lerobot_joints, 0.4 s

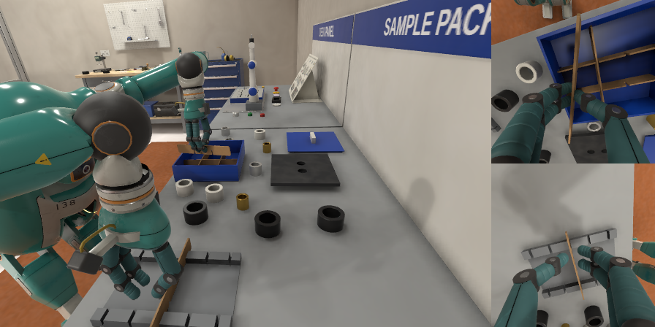R joints 113 59 -68 76 97 -103 -143, 589 -217 937, -7 -2 -100, -99 -11 7, 13, tips 0 -16 145, 12 15 147, -12 15 146. L joints 112 92 -66 128 -73 87 153, 413 238 950, 8 -7 -99, 2 100 -7, 0, tips 0 8 144, 12 -6 146, -12 -6 146. Torso joints 381. Base. Camera 831 -399 1247, -36 83 -43, 93 37 -5
{"right_j1.pos": 112.8, "right_j2.pos": 59.3, "right_j3.pos": -68.0, "right_j4.pos": 75.8, "right_j5.pos": 96.5, "right_j6.pos": -102.6, "right_j7.pos": -143.3, "right_grip.pos": 10, "right_thumb_x.pos": 0.0, "right_thumb_y.pos": -15.6, "right_thumb_z.pos": 145.4, "right_index_x.pos": 11.5, "right_index_y.pos": 14.7, "right_index_z.pos": 146.5, "right_middle_x.pos": -11.5, "right_middle_y.pos": 14.6, "right_middle_z.pos": 146.3, "left_j1.pos": 111.8, "left_j2.pos": 91.6, "left_j3.pos": -66.4, "left_j4.pos": 128.3, "left_j5.pos": -73.4, "left_j6.pos": 86.8, "left_j7.pos": 152.9, "left_grip.pos": 0, "left_thumb_x.pos": 0.0, "left_thumb_y.pos": 7.7, "left_thumb_z.pos": 144.1, "left_index_x.pos": 11.5, "left_index_y.pos": -6.0, "left_index_z.pos": 145.9, "left_middle_x.pos": -11.5, "left_middle_y.pos": -6.4, "left_middle_z.pos": 145.9, "t1.pos": 381.0, "forward.pos": 0.0, "left.pos": 0.0, "turn_left.pos": 0.0}

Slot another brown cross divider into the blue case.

{"right_j1.pos": 113.9, "right_j2.pos": 53.5, "right_j3.pos": -67.9, "right_j4.pos": 77.3, "right_j5.pos": 97.5, "right_j6.pos": -103.3, "right_j7.pos": -145.1, "right_grip.pos": 11, "right_thumb_x.pos": 0.0, "right_thumb_y.pos": -15.7, "right_thumb_z.pos": 144.8, "right_index_x.pos": 11.5, "right_index_y.pos": 14.8, "right_index_z.pos": 146.7, "right_middle_x.pos": -11.5, "right_middle_y.pos": 14.3, "right_middle_z.pos": 146.3, "left_j1.pos": 106.4, "left_j2.pos": 110.6, "left_j3.pos": -66.5, "left_j4.pos": 129.0, "left_j5.pos": -71.1, "left_j6.pos": 82.3, "left_j7.pos": 150.4, "left_grip.pos": 0, "left_thumb_x.pos": 0.0, "left_thumb_y.pos": -14.9, "left_thumb_z.pos": 131.0, "left_index_x.pos": 11.5, "left_index_y.pos": 11.6, "left_index_z.pos": 136.3, "left_middle_x.pos": -11.5, "left_middle_y.pos": 11.2, "left_middle_z.pos": 137.2, "t1.pos": 379.4, "forward.pos": 0.0, "left.pos": -0.1, "turn_left.pos": 0.0}
